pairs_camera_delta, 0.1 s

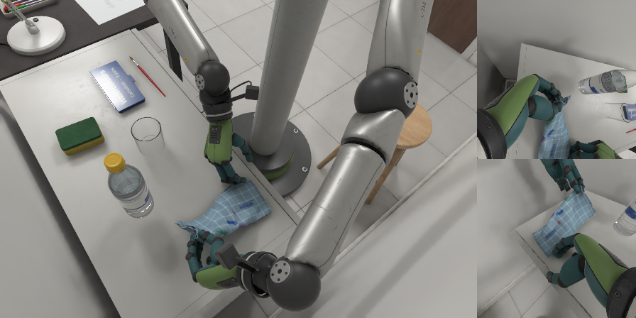R 13 22 747, 51 52 69, -40 85 -34, 40, tips 15 19 124, 24 75 126, 7 74 125, -10 40 66, -21 39 60. L -71 149 593, -35 -47 81, 65 -74 -15, 0, tips 15 -43 122, 23 -56 125, 6 -54 124, -10 -43 56, -22 -42 51. Camera 684, 6 -48 -87

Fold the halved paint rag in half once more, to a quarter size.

R: position x=+1 y=+0 z=+3 rotation rx=+0.5 ry=+0.1 rz=-0.1 grip=+1 thumb thumb_x=+0 thumb_y=-1 thumb_z=+0 middle middle_x=+0 middle_y=+3 middle_z=+1 ring ring_x=+1 ring_y=+0 ring_z=+0 little little_x=+0 little_y=+0 little_z=+0 | L: position x=+0 y=+0 z=+0 thumb thumb_x=+1 thumb_y=-8 thumb_z=-3 index index_x=-1 index_y=+5 index_z=-2 middle middle_x=+0 middle_y=+3 middle_z=-1 ring ring_x=+0 ring_y=+0 ring_z=+0 little little_x=+0 little_y=+0 little_z=+0
